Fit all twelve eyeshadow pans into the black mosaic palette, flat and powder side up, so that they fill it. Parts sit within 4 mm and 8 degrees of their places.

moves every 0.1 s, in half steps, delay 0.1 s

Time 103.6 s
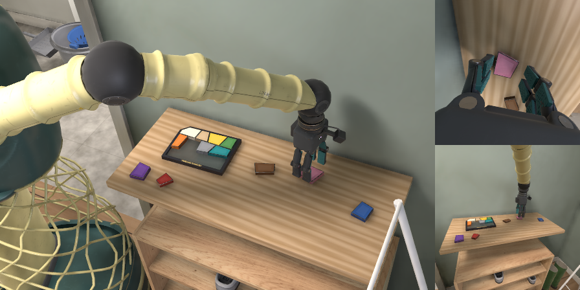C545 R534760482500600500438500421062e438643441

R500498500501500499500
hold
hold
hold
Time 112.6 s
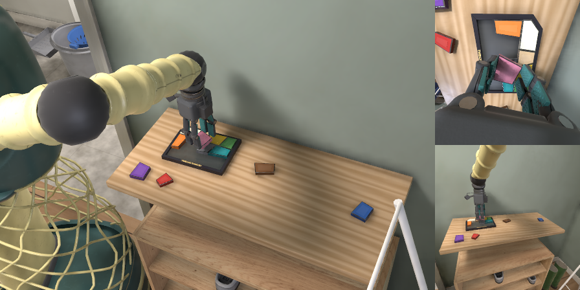C545 R461754513500600500563500578048e426639413

R471512510500468500500
R474510510500472500500
R480510510500478500500e506512500
R487512507500486500500
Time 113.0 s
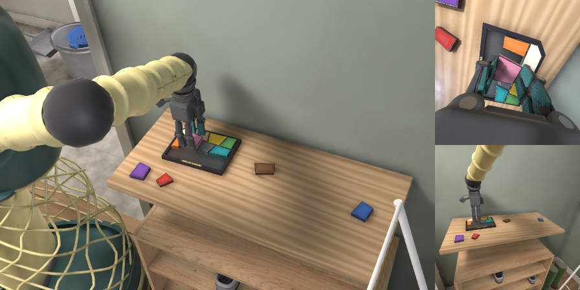C545 R455757515500600500542500591048e427641414

R491508502500492500500
hold
R499500501
hold
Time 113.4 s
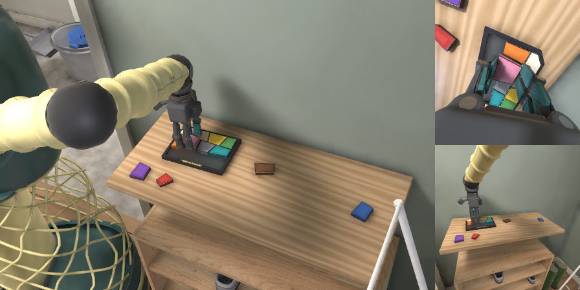C545 R453758516500600500535500594048e428643414

hold
hold
hold
R500500500
R500502497
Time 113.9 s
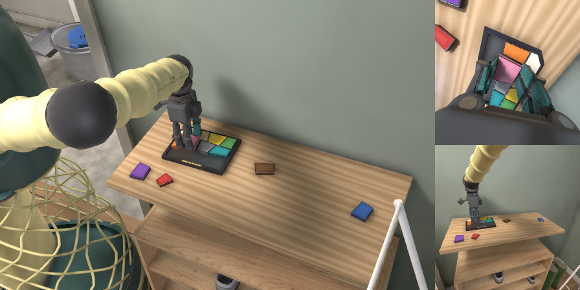C545 R453758516500600500535500594048e428643414

R500504497
R499506499
hold
R501502501
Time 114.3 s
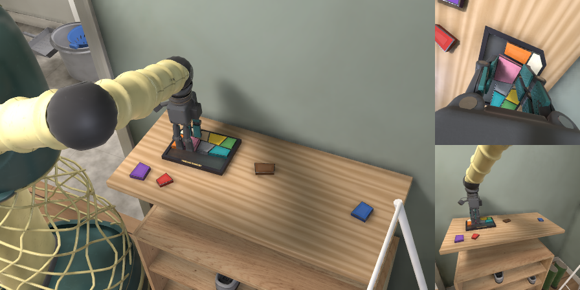C545 R453759516500600500535500594048e428643414

R501502501
hold
R499502501
R500502500
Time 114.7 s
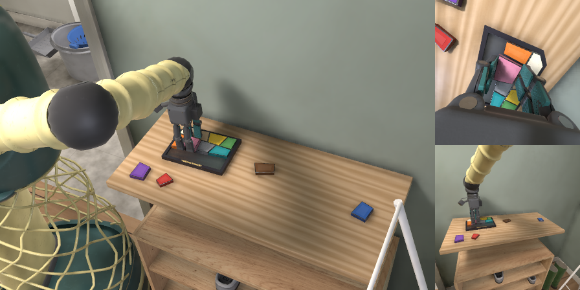C545 R453760516500600500535500594048e428643414

R500504500
hold
R500504500
hold
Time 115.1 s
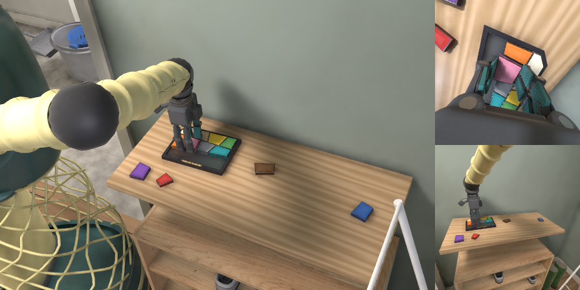C545 R453761516500600500535500594048e428644414

R500502500
R500502500
hold
hold
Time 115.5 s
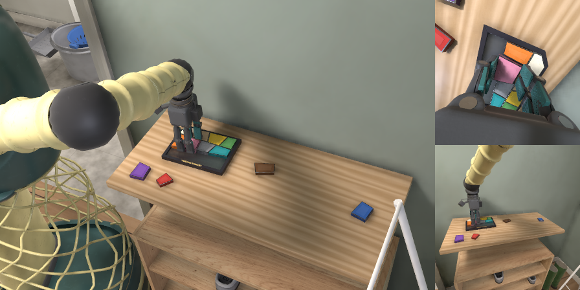C545 R453761516500600500535500594048e429644414

hold
R499500501
R500500503
hold
R500498503
hold
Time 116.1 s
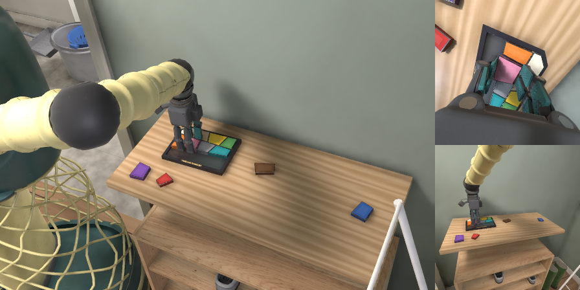C545 R453761516500600500535500594048e429644414

R500500503
R500500503500498500500
R500500503
R500500503
R500500503
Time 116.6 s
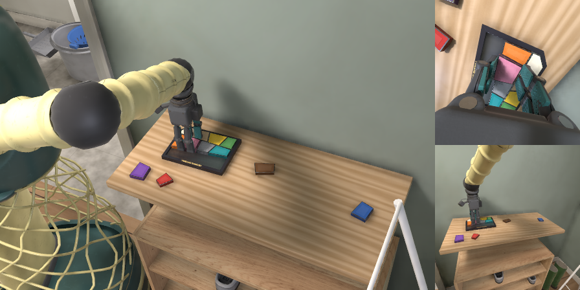C545 R453761516500600500534500594048e429644415

R500498503
R501498504
hold
hold
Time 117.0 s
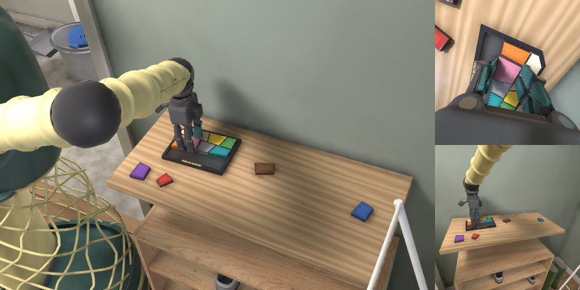C545 R453761517500600500534500594048e429644415

R501500501
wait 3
R500500503
hold
hold
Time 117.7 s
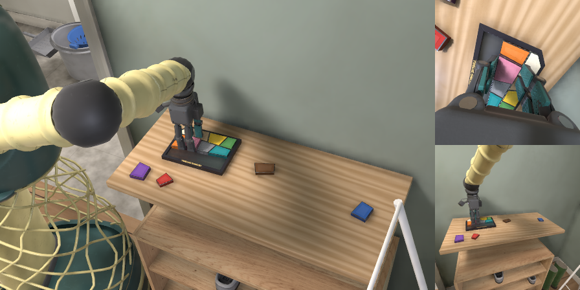C545 R453761517500600500534500594048e430644416

R501500501500500500515
R501500501500500500503
R501500501500500500509
hold
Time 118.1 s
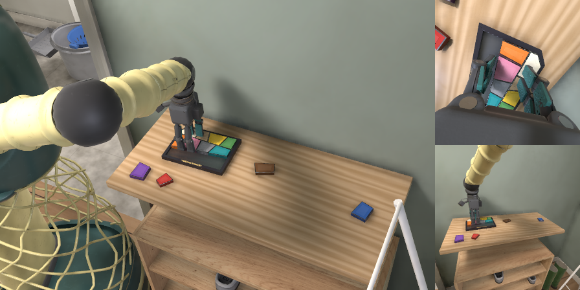C545 R453761518500600500534500594063e430644416

hold
hold
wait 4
R504482499e495498488
R512464495500498500500
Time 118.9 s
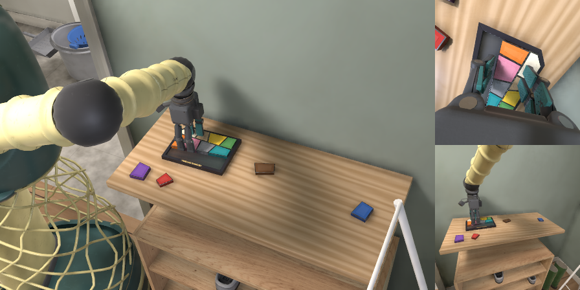C545 R454761518500600500534500594058e430644416

R535460482501494499500
R558464468500494500492
R572474461500494500500e490512468
R577484459500492500500
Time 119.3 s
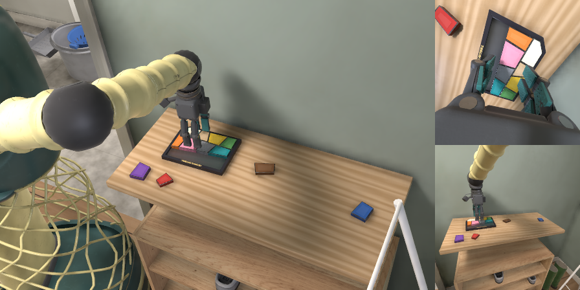C545 R461754514500600500531500595053e427642412

R575490458500492500500
R577492459500494500500e499518484
R577500459499494499500
R577510459499492499500e507528490
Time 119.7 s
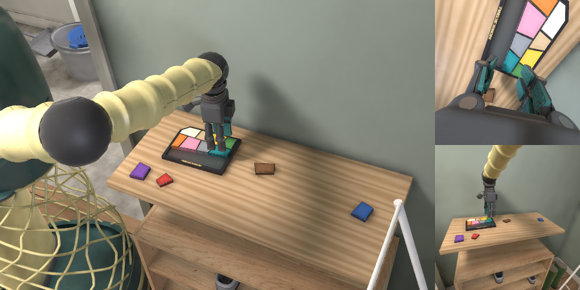C545 R477751504500600501526500596050e426646406

R577518459499492499500
R572524461499492499500
R562528467499494499500
R554528473501494499500e511532498
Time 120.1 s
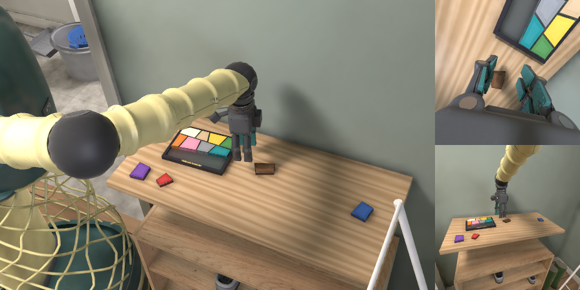C545 R494754495500600500521500598050e428652405

R541522479
R526516484499498499500
R513508493
hold
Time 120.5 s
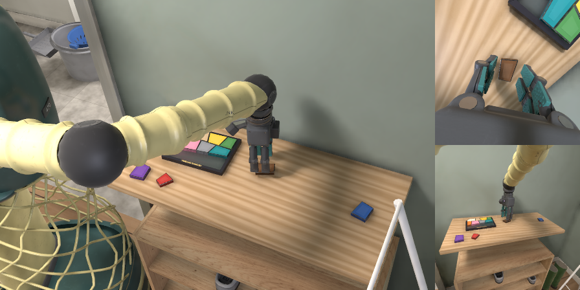C545 R503759490499600500518500598050e430658406

hold
hold
R499510501
R498520504
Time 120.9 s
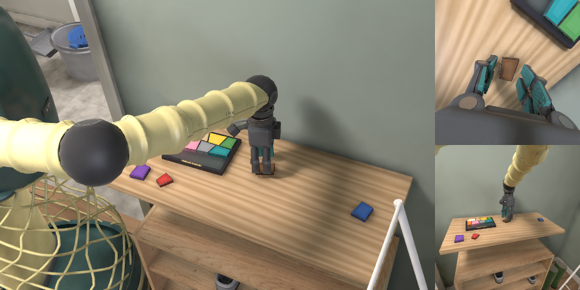C545 R504760490500600500517500598050e430658406

R498524504
R500520503e504516499
R500512500
R500504500
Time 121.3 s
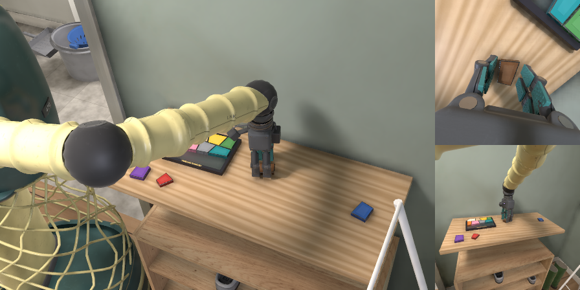C545 R504764491500600500517500598050e431660406

hold
R499500501500500500490
hold
R500500500
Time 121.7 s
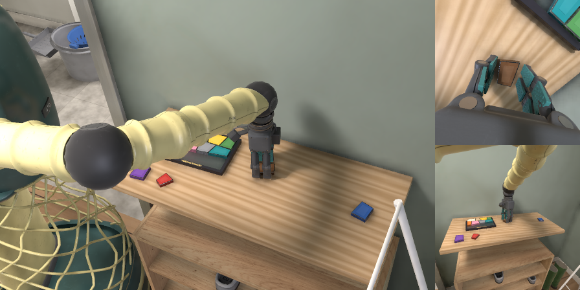C545 R503765491500600500517500598049e431661406

hold
R500498500500500500492
hold
hold
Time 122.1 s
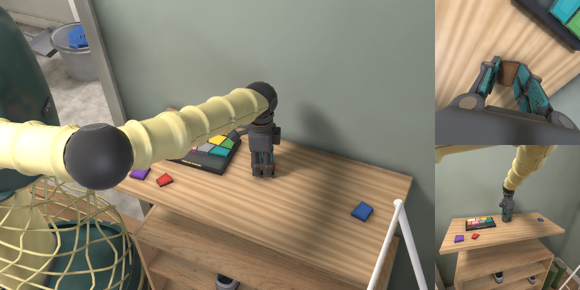C545 R504765490500600500517500598035e431661406

hold
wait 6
R494482503500504500500
R488466505500512500500
R481462506500524500500
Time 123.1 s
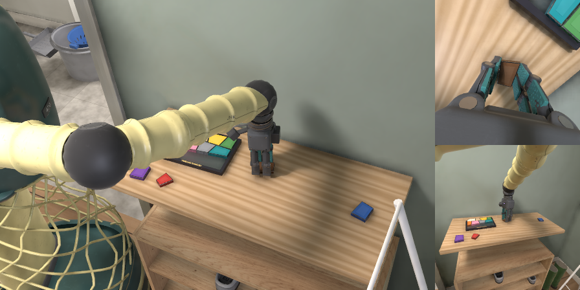C545 R503762491500600500520500598035e431660406

R473470509500534500500
R473478509500536500500e489476497
R476482509500538500500
R477484508500538500500
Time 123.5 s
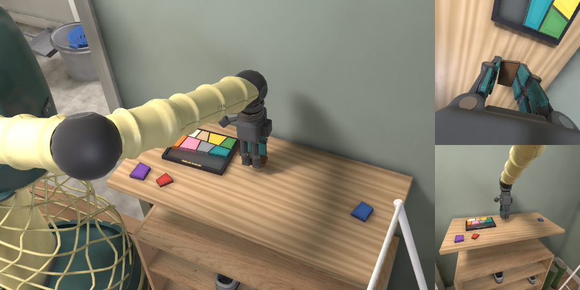C545 R498756492501600500543500590035e428653405

R476484509500538500500e492480500
R476488509501538501500
R479490506501538501500
R479492506499538501500
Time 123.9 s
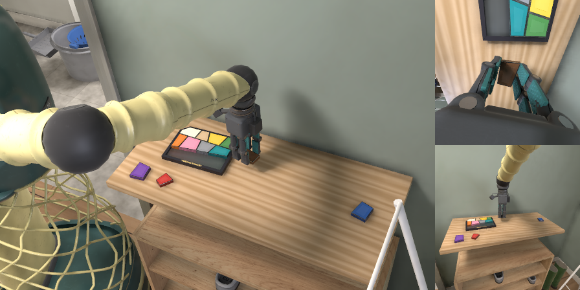C545 R492754494500600500567499574035e426649405

R477492508499538501500
R477492508500538500500e493482504
R480492508500538500500
R479496506500538500500
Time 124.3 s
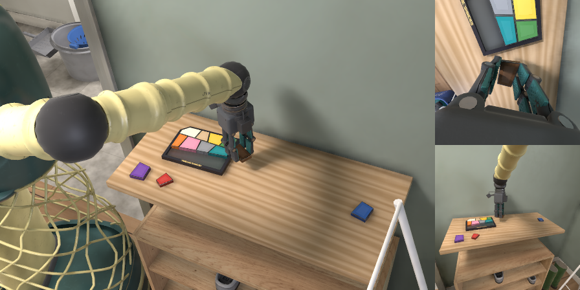C545 R488752495500600500586500551035e425644407

R479496506500538500500
R480494508500538500500e493482504
R480494508501538501500
R479498506501538501500
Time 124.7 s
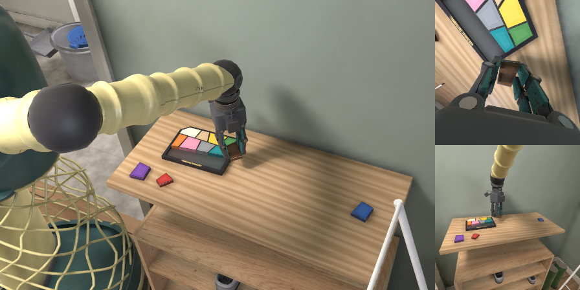C545 R483751497500600500597500525035e423639408

R479498506500538500500
R477498508499538501500e494480511
R477496508499538501500
R479498506500538500500
